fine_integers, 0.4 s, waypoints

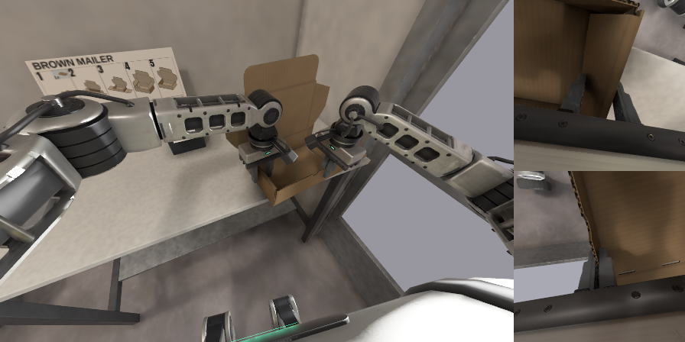R 403 -283 901, 4 1 -100, 95 30 4, 3. L 436 -99 893, 0 0 -100, -29 96 0, 37. Base. Head -12 48. Camera 117 -16 1276, 66 -14 -74, -21 -98 0
40280,-28323,90053,18497,25097,486,263,43620,-9869,89266,-4546,31074,-47,3737,0,0,0,-2099,8365

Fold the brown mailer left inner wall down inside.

40285,-28390,90021,18568,25082,391,43,43546,-9854,87457,-4537,31070,-7,3715,1,0,1,-2096,8364
